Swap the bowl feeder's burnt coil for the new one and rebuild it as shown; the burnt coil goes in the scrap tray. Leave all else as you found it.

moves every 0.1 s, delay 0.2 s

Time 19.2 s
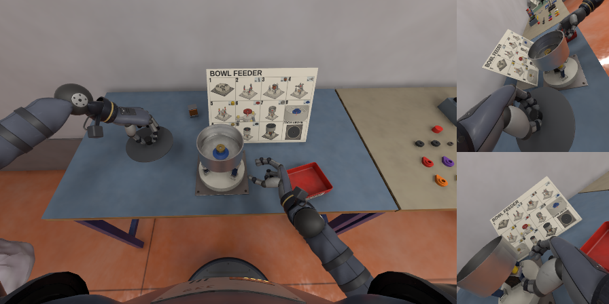C555 R523638329417531546548500588046t515516624i524577625m506577625r490540566l479539560e590622216 L427629351500600500409500459015t515471624i524440625m506441625r490457556l478459551e374574272 E500555

L458530504501513501500e507508508
L458530504501513501500e509506512
L458529504500514501500e515510518
L459528504500514501500e519511523
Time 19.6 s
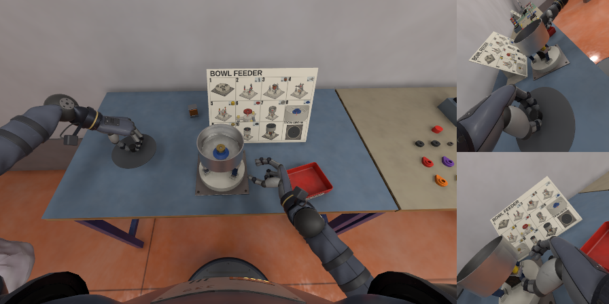C555 R523638329417531546548500588046t515516624i524577625m506577625r490540566l479539560e590622216 L411641352500600500403500475015t515471624i524440625m506441625r490457556l478459551e377578275 E500555

L462527504500513501500
L472527503500509501500
L484528501500505501500
L493523500
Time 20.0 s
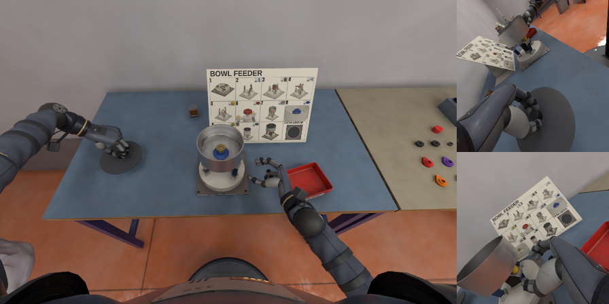C555 R523638329417531546548500588046t515516624i524577625m506577625r490540566l479539560e590622216 L394653354501600500400501494015t515471624i524440625m506441625r490457556l478459551e387583285 E500555

L498515500
L500508500
hold
hold
